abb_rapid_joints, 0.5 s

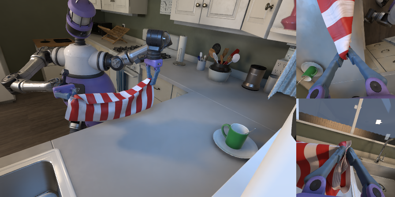R joints 75 -1 -78 85 -22 -35 -91, 566 225 1138, 66 72 20, 73 -68 0, 4. L joints 11 120 2 97 122 -99 -38, 350 522 1146, 0 0 -100, -71 -71 0, 4. Torso joints 188. Camera 1100 587 1471, -87 -9 -49, -14 99 7
T_ROB_R: MoveAbsJ [74.9,-0.7,-78.2,85.3,-21.8,-35.1,-91.3], vmax, fine, tool0;
T_ROB_R: g_MoveTo 4.0;
T_ROB_L: MoveAbsJ [11.3,120.3,2.0,97.1,121.8,-99.4,-37.8], vmax, fine, tool0;
T_ROB_L: g_MoveTo 3.9;
Set_torso [188.2];

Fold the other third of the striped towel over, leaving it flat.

T_ROB_R: g_MoveTo 6.5;
T_ROB_L: MoveAbsJ [11.5,120.3,1.9,97.0,121.8,-99.6,-37.9], vmax, fine, tool0;
T_ROB_L: g_MoveTo 1.0;
